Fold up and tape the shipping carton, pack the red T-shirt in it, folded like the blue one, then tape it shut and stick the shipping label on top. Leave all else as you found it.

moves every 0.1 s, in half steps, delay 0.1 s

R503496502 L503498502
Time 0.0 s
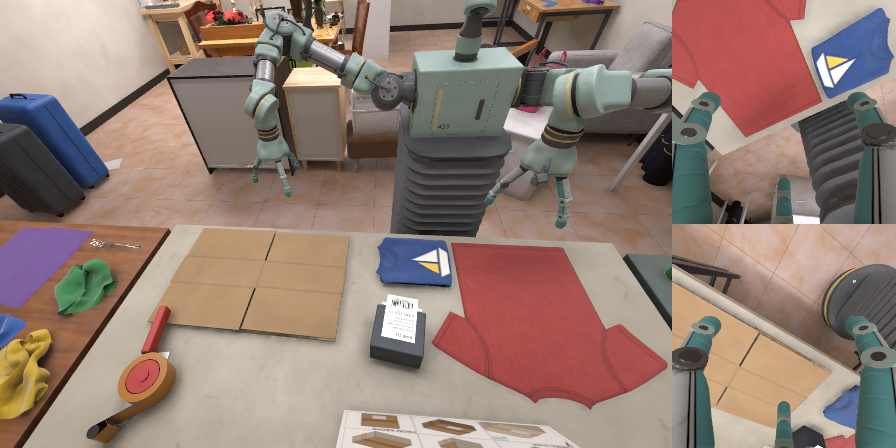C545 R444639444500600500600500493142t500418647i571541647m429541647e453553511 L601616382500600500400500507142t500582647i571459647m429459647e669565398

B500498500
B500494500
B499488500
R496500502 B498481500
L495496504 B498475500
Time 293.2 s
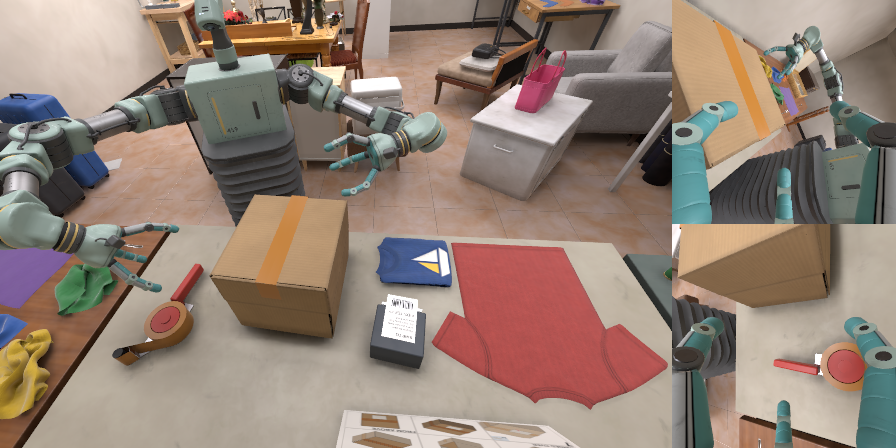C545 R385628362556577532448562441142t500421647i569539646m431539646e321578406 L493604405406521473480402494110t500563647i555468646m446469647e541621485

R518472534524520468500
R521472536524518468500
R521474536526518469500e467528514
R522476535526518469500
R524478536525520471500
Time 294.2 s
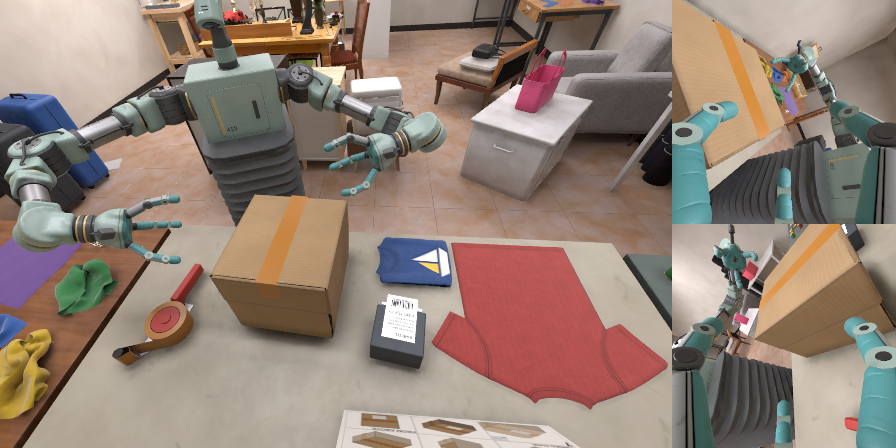C545 R396618375588534532471594480142t500421647i569539646m431539646e304590413 L493604405406521473480402494110t500563647i555468646m446469647e541621485

R518494527515512481500
R514496522513510485500
R512498518512508486500
R508498513508506488500
R505500511
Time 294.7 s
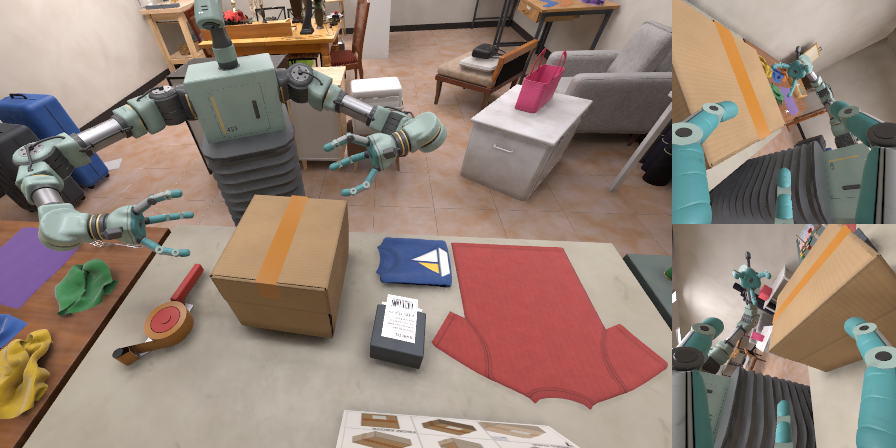C545 R399618380594519527482598493142t500421647i569539646m431539646e299596417 L493604405406521473480402494110t500563647i555468646m446469647e541621485

R503498507502502497500
hold
hold
hold
B500502498
B502510490
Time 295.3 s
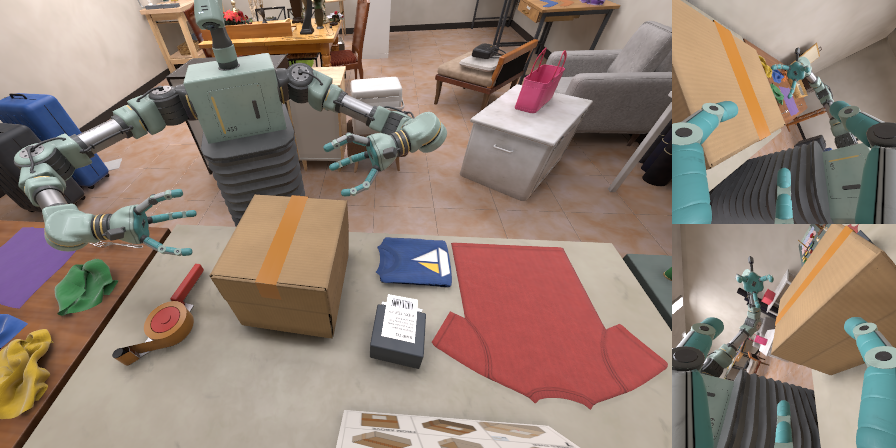C545 R400618381595517526484598494142t500421647i569539646m431539646e299597418 L493604404406521473480402494110t500563647i555468646m446469647e542621485

B505522477
R508496503500500500500 B508535465
B510545455
R512496503 B512553447
B514558441
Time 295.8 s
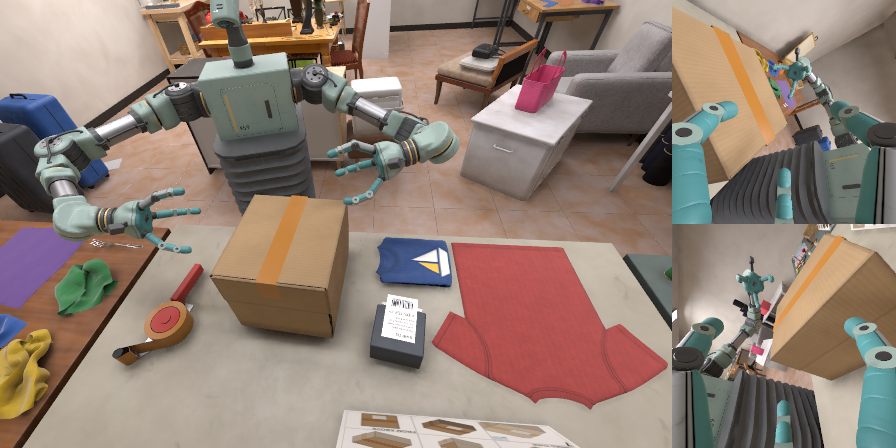C545 R402617383598517513483599497142t500421647i569539646m431539646e307597433 L497604394403521487480402496110t500563647i555468646m446469647e557621466

B515561438
B515561438
B514558440
B513553446
B510545454
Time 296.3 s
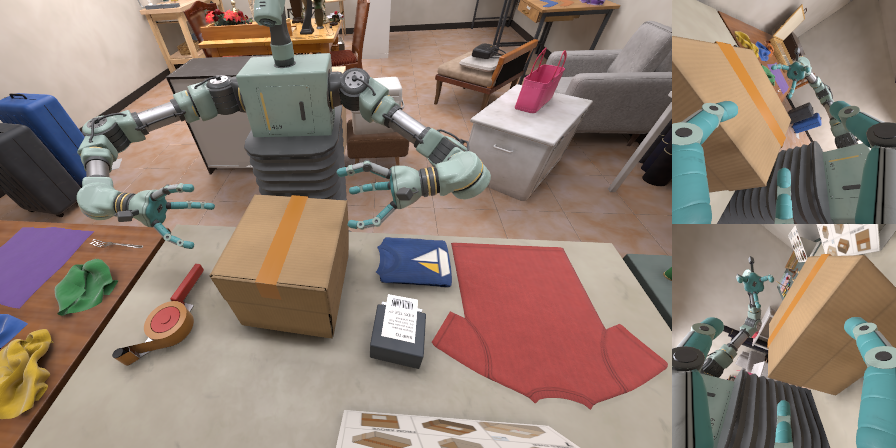C545 R406618386598517491483599501142t500421647i569539646m431539646e324597457 L502604375403521509479402501110t500563647i555468646m446469647e575621433

B508536463
B505525475
B503512488
hold
hold
